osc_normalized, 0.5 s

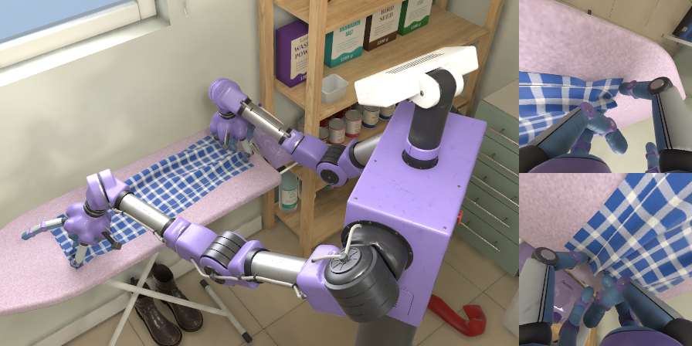R 661 -365 23, 3 -18 -98, 92 -39 10, 40, tips 0 -57 178, -26 0 113, 0 3 174, -47 0 179. L 866 210 23, 42 25 -87, -56 83 -3, 39, tips 0 46 178, -25 0 114, 0 -13 179, -139 0 161. Camera -71 834 1255, 34 -64 -69, -89 -45 -2

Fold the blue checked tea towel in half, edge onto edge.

[0.031, 0.009, 0.113, 0.000, 0.000, 0.000, 0.56, 0.000, 0.000, 0.000, 0.000, 0.000, 0.000, 0.000, 0.000, 0.000, 0.000, 0.000, 0.000, 0.029, -0.073, 0.061, 0.000, 0.000, 0.000, 0.47, 0.000, 0.045, 0.008, 0.000, 0.000, 0.000, 0.000, 0.000, 0.000, 0.000, 0.000, 0.000]
